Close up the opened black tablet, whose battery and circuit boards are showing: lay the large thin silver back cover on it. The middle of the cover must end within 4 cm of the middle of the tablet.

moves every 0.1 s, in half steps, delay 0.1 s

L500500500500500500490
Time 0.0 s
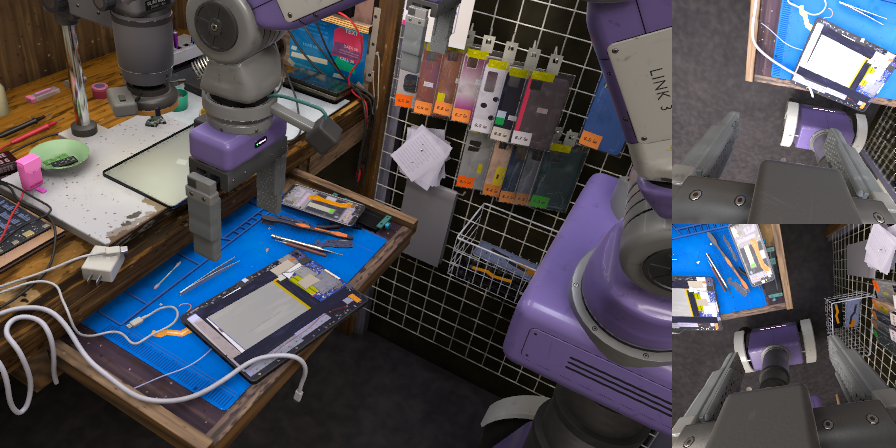C536 R540592488500600500552500585094e610508475 L481604387500600500553500585094e542513360

L500502504502498500500
L499504510506496501480
L500510522510492503500
L498516534516488504475
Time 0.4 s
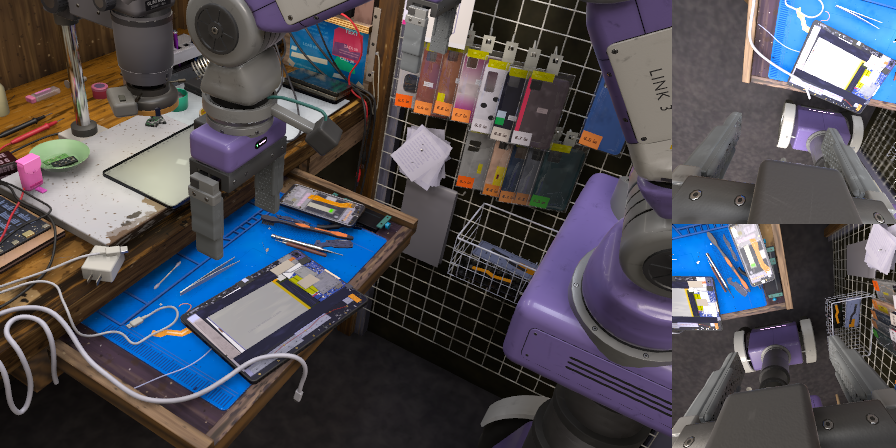C536 R540592488500600500552500585094e610508475 L481605389500600503551498586082e542513360

L499520546524484505500
L498524554527480507490
L496526558529478507500
L496526560529478507490
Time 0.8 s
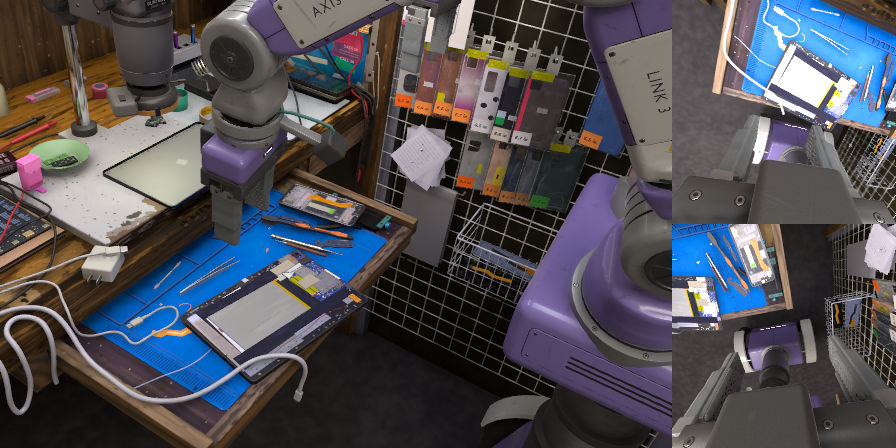C536 R540592488500600500552500585094e610508475 L480610399494598519540485591054e542513360

L496526560529478507500
L496526558529478507491
L496524558531480507500
L496524558531480507490
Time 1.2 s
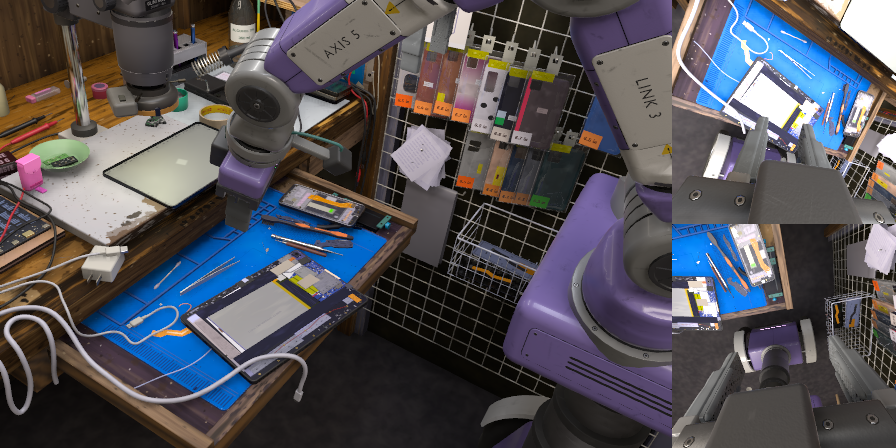C536 R540592488500600500552500585094e610508475 L479615412484591538526467591034e539515359

L496524558531478507500
L496524558529478507490
L496524556529478507500
L496524556529478507500
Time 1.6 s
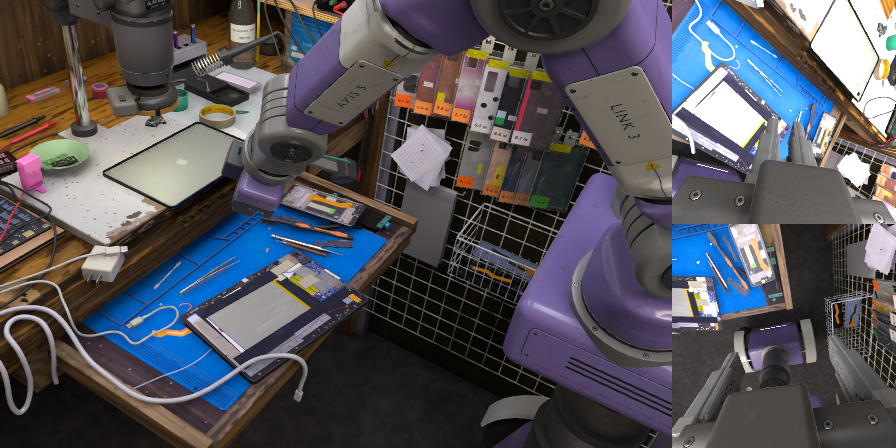C536 R540592488500600500552500585094e610508475 L478621424472580553514448584014e534520356

L494522556531478507500
L494522556531480507500
L494520556531478507500
L494520556531478507500
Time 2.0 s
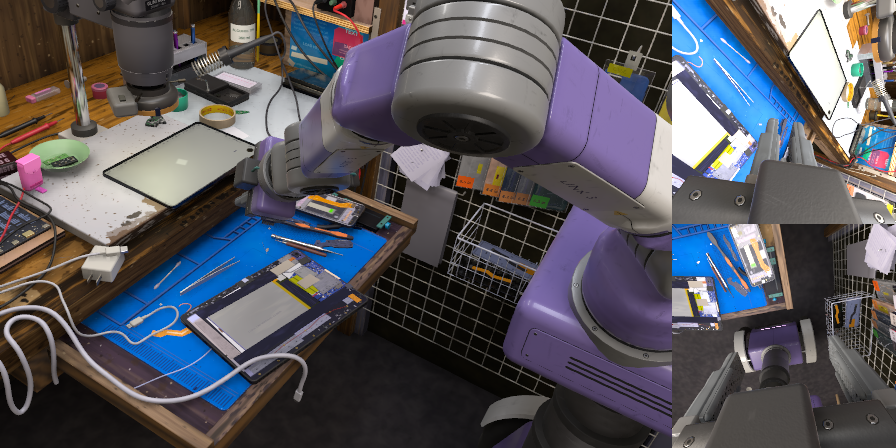C536 R540592488500600500552500585094e610508475 L477626436459565564504432573014e523536346

L494520556531478507500
L494520554531478509500
L494520554531478509500
L494522554529478507500
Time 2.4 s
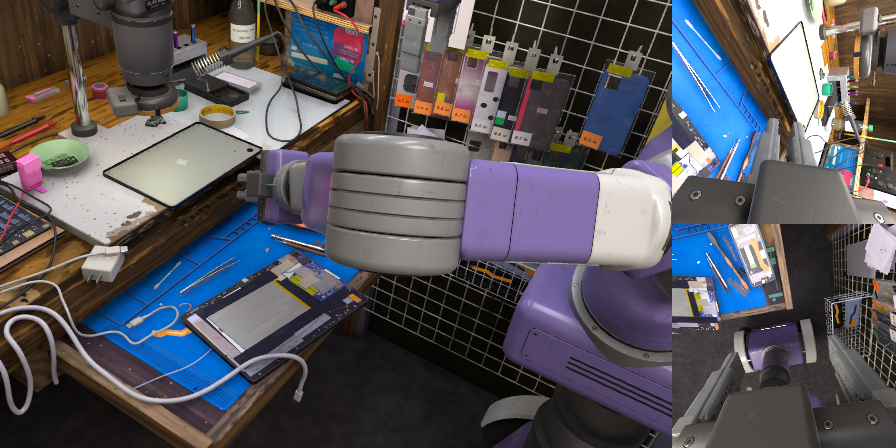C536 R540592488500600500552500585094e610508475 L476630448445548568498417556014e513561343

L496522554529478507500
L498522554531478507500
L496522552531478507500
L495522550529478507500
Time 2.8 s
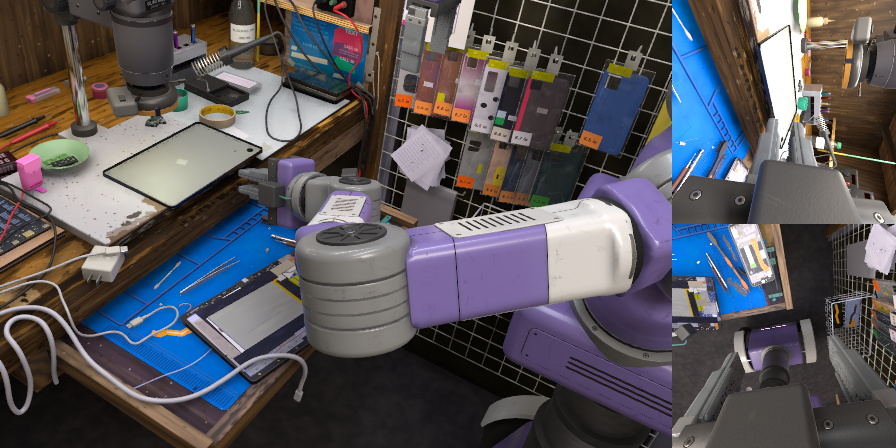C536 R540592488500600500552500585094e610508475 L474635459432529567495407535014e510587349

L495522550529480507500
L497522548529480507500
L497520544527480507500
L498518540523482507500
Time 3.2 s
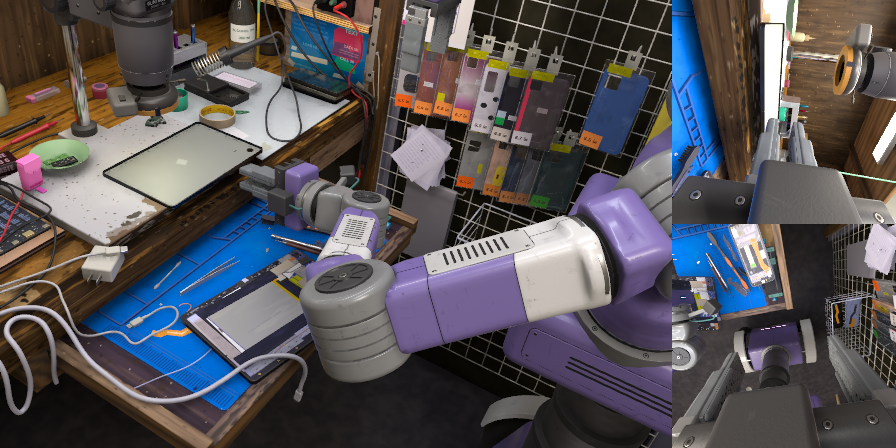C536 R540592488500600500552500585094e610508475 L473639468422514561495401516014e512609361

L499514530517486506500
L502510520512490503500e510518537
L501506510e502502522
L500502504502498500500e499498508
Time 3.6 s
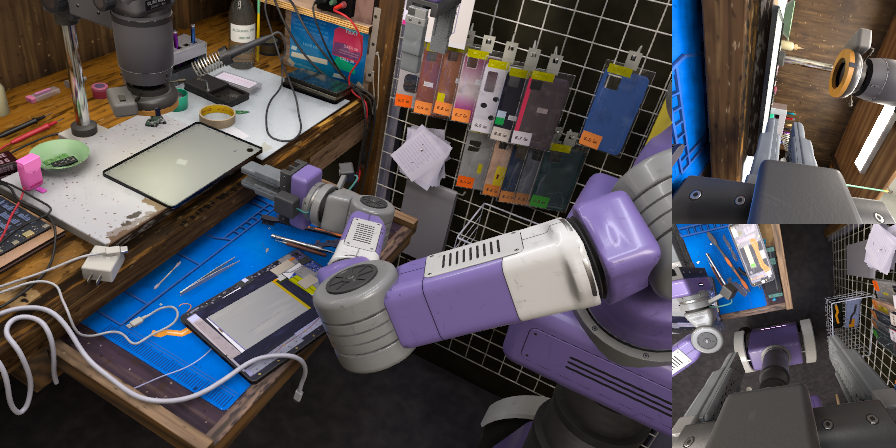C536 R540592488500600500552500585094e610508475 L473642475415502553498400502014e516618372

L500500500502500500500
hold
hold
L496504502
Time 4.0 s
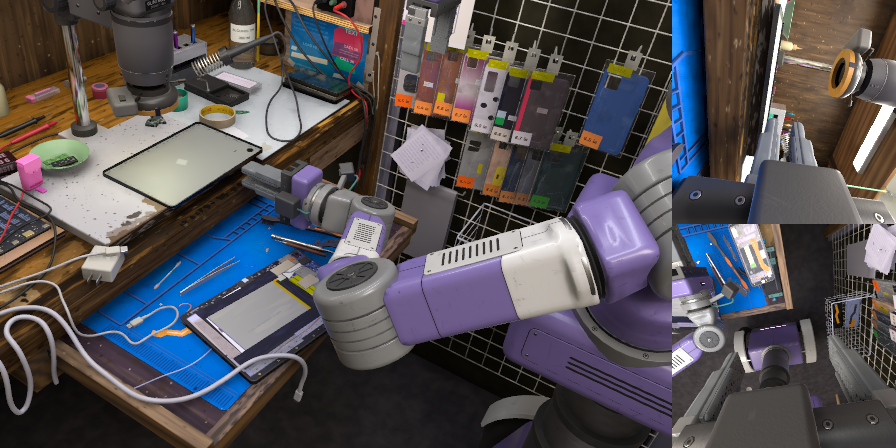C536 R540592488500600500552500585094e610508475 L473642475415502553499400501014e516618373

L489510505
L481518512
L470526519e501498526
L463528522e496486536
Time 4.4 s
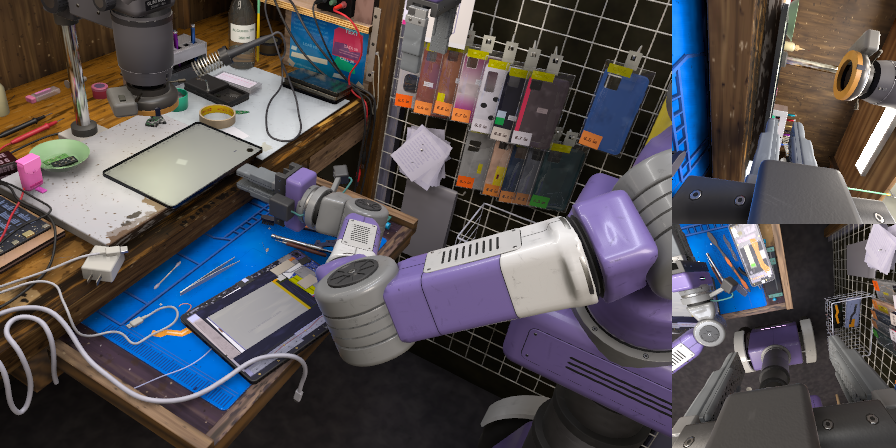C536 R540592488500600500552500585094e610508475 L470645477415502553498400501014e517619375

L461522522e496484538
L466514520
L470506517
L478502514
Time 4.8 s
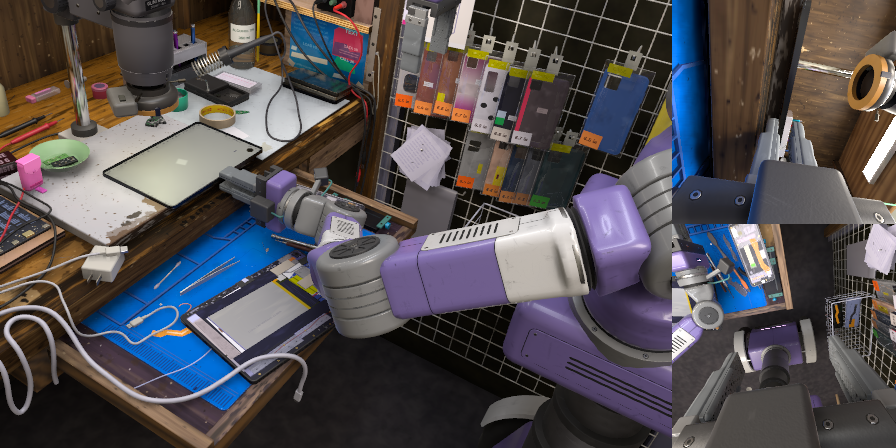C536 R540592488500600500552500585094e610508475 L462649482415501553499400501014e516617383

L485500508
L493500505
hold
hold
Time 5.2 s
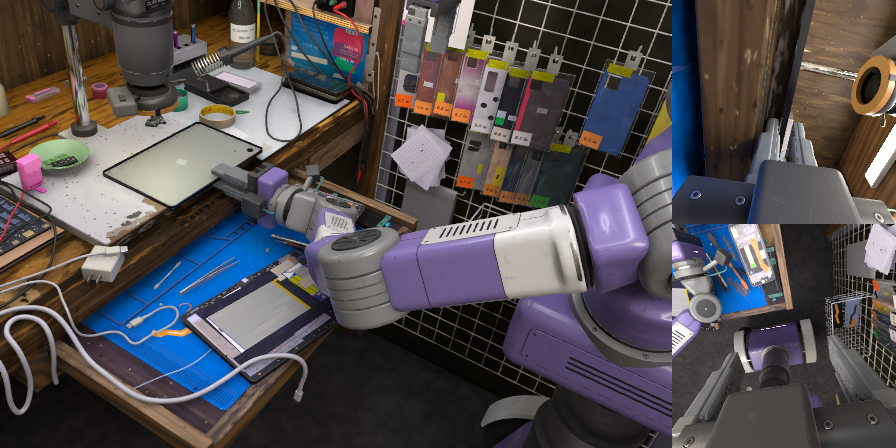C536 R540592488500600500552500585094e610508475 L459649483415502553499400501014e517616385

L500500500500500500486
hold
hold
hold
hold
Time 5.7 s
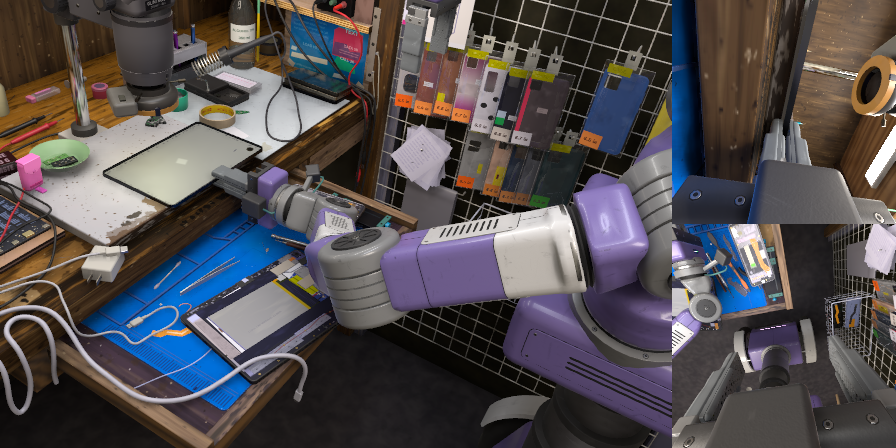C536 R540592488500600500552500585094e610508475 L459649483415502553498400501005e517616385

hold
L502498498
L507492495
L511484493
L513480491
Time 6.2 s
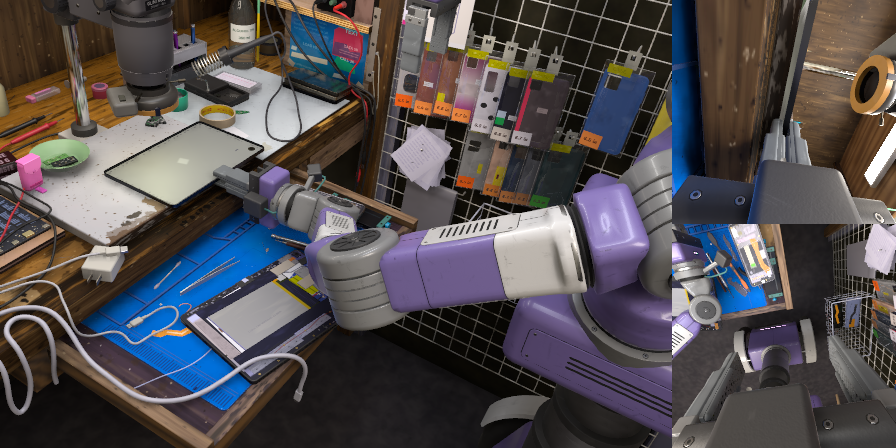C536 R540592488500600500552500585094e610508475 L460649483415502553498400501005e516616385

L511482491
L507490495
hold
hold
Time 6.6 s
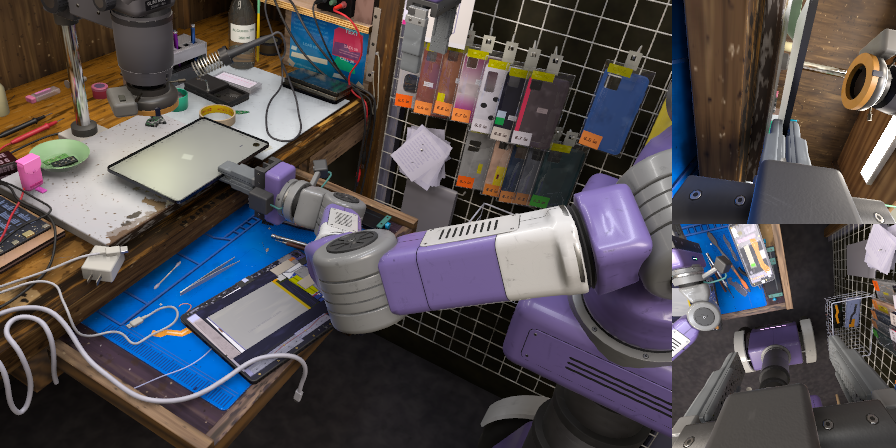C536 R540592488500600500552500585094e610508475 L462645481415502553498400501005e515614382

L500498498
L505498490
L510500479500502500500
L518500460500504502500
L527500441500504502500
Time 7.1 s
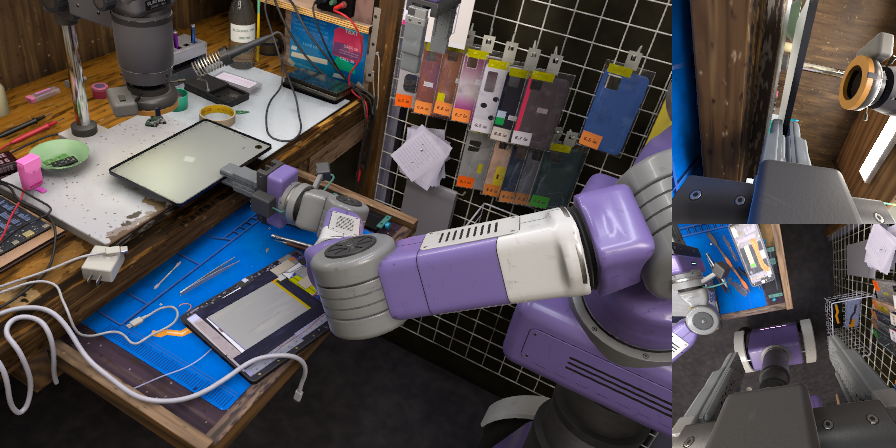C536 R540592488500600500552500585094e610508475 L464645478416502553498400501005e515614380

L534500423500506500500
L540500412500508500500
L542500406500508502500
L543500404500506502500e515492401
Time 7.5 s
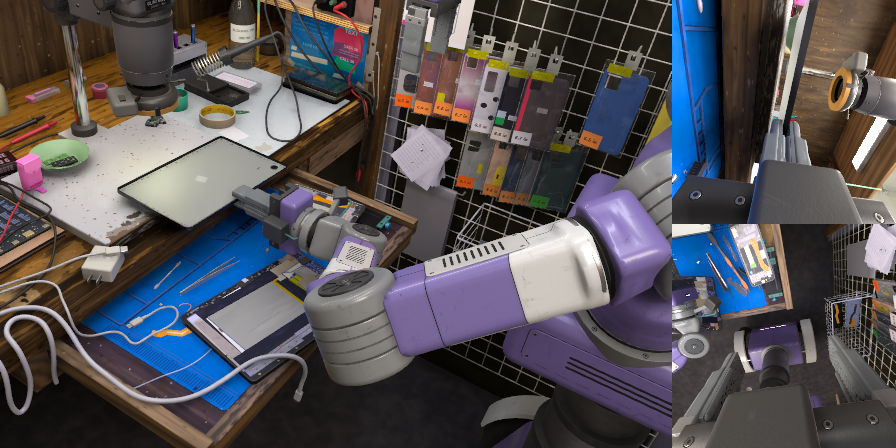C536 R540592488500600500552500585094e610508475 L471645464418502557498400502005e514612363

L543500404500506502500
L544500406500508500500
L544502406500508500500
L544504408500508502500
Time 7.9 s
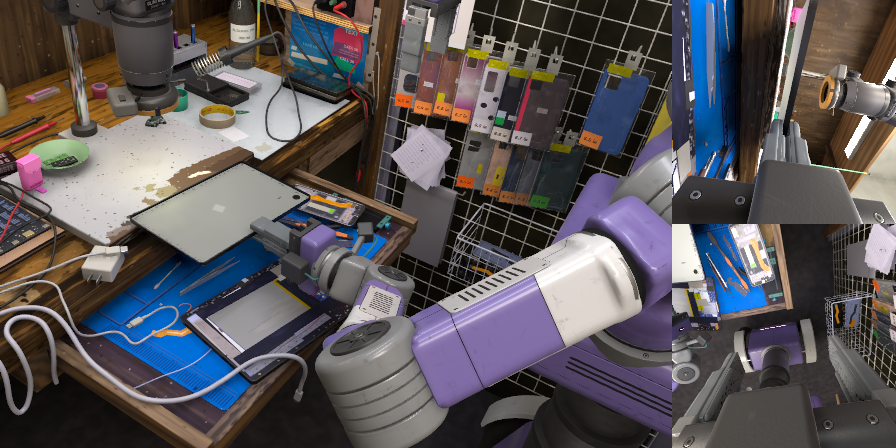C536 R540592488500600500552500585094e610508475 L481646441421503562498400502005e517609342

L545512414500508502500
L547524421500506500500
L550538431500506500500
L551548441
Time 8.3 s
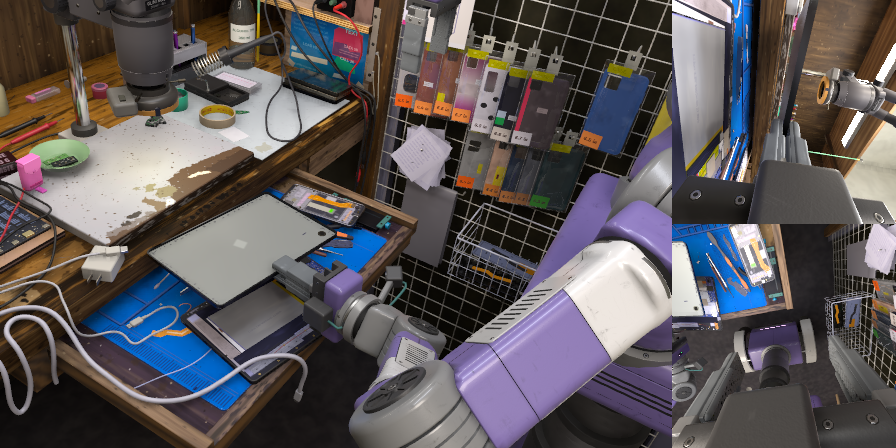C536 R540592488500600500552500585094e610508475 L491649423425503566499400503005e525605326

L550554449500504502500
L545554457500504502500
L536550466
L529542475500502500500
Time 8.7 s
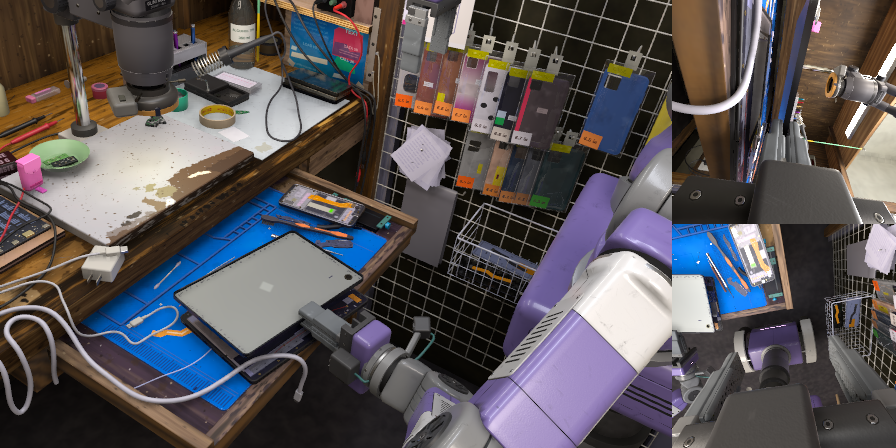C536 R540592488500600500552500585094e610508475 L502661413427502568500400503005e532609319

L518532484
L509524493
L502514498
L500508500
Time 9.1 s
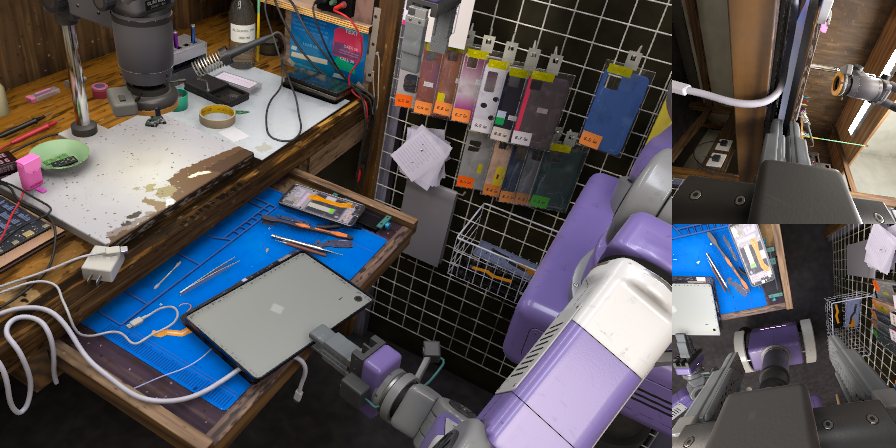C536 R540592488500600500552500585094e610508475 L505667410427502568500400503005e535613318

hold
hold
hold
L500500500500500498511
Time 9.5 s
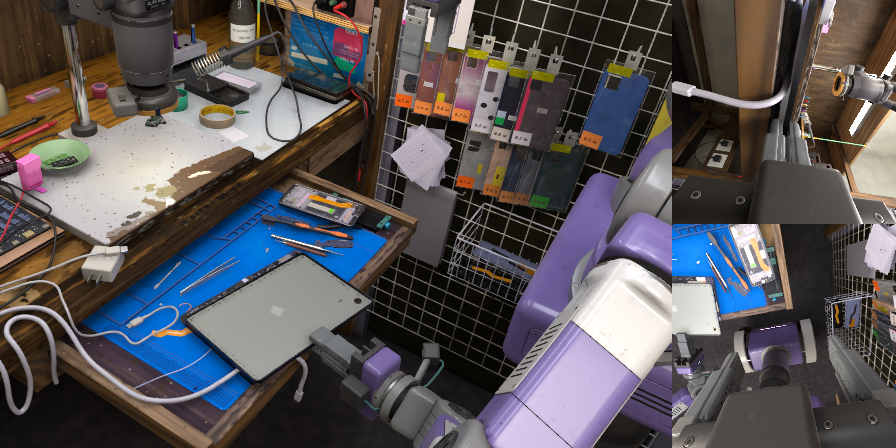C536 R540592488500600500552500585094e610508475 L505668410427502568500400503005e536613318

hold
L500500500500500500500
hold
hold
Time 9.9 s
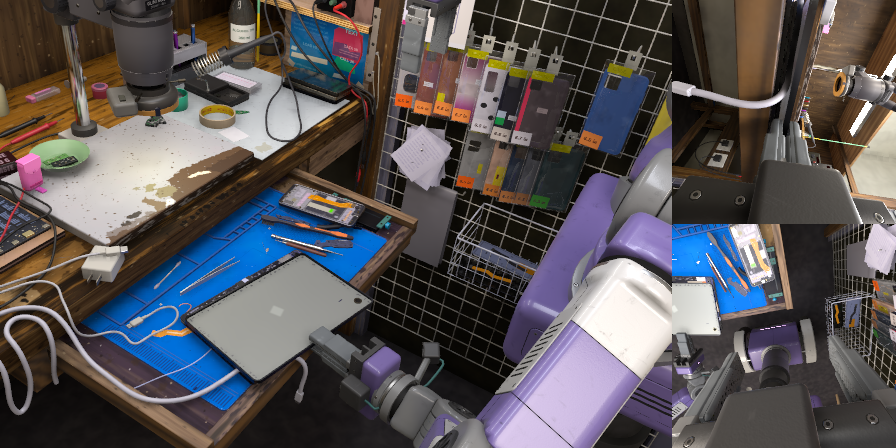C536 R540592488500600500552500585094e610508475 L505668410427503568499400504005e535613318

hold
L502500498
L507500493
L516500484500500500518
L527500473
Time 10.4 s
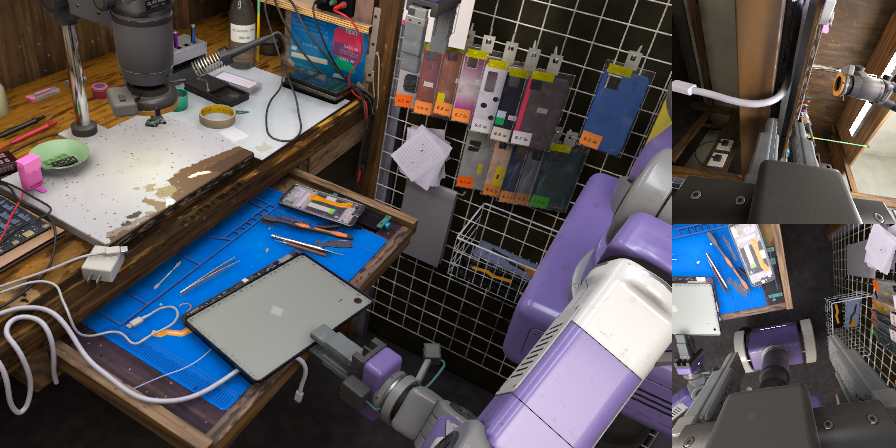C536 R540592488500600500552500585094e610508475 L506668409427503568499400503016e536613318

L536500466500500500526
L540500462
L534500467500500500516
L522500478
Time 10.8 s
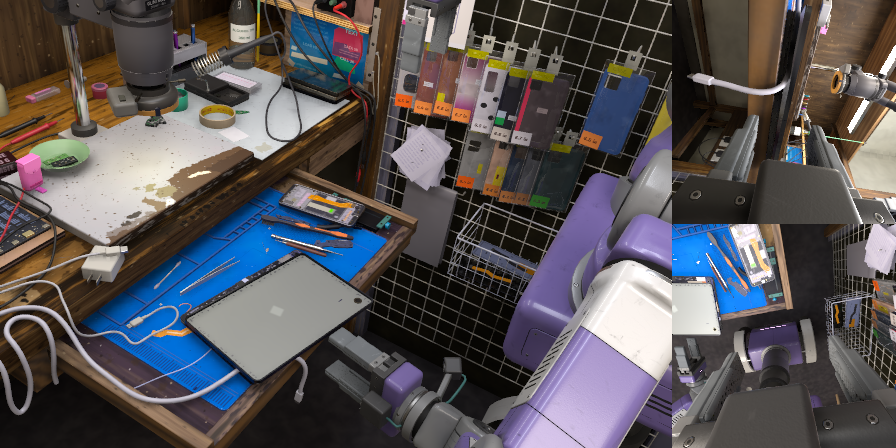C536 R540592488500600500552500585094e610508475 L513668403427503568499400504056e540612313

L513500487
hold
hold
hold
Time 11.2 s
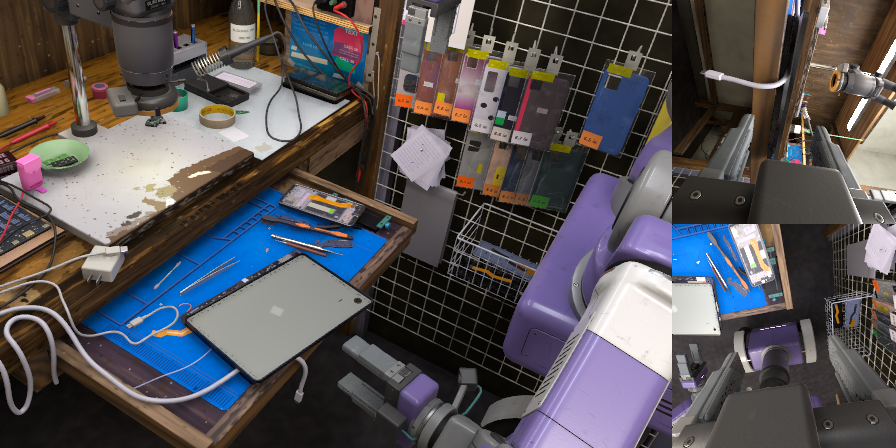C536 R540592488500600500552500585094e610508475 L516668399427503568499400504064e542611311

L500500500
hold
hold
hold
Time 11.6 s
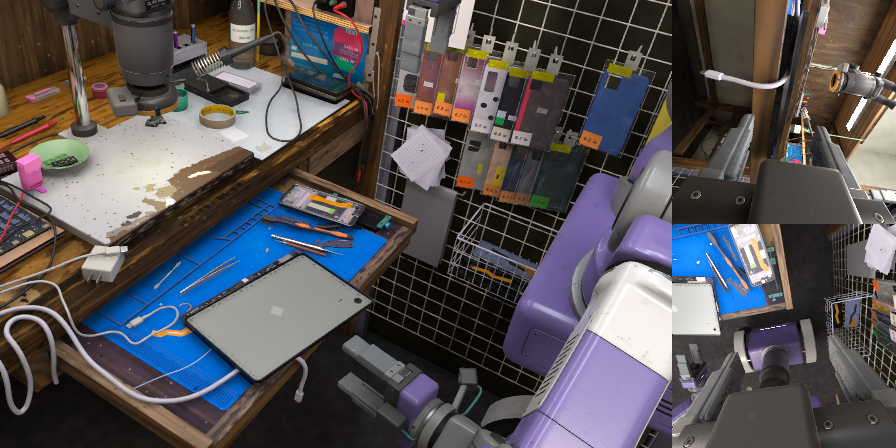C536 R540592488500600500552500585094e610508475 L516668399427503568499400504064e542611311

hold
hold
hold
hold
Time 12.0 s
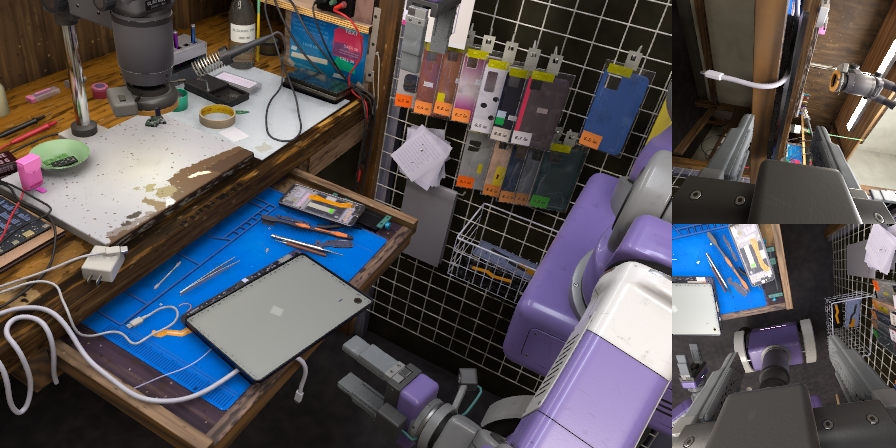C536 R540592488500600500552500585094e610508475 L516668399427503568499400504064e542611311

done
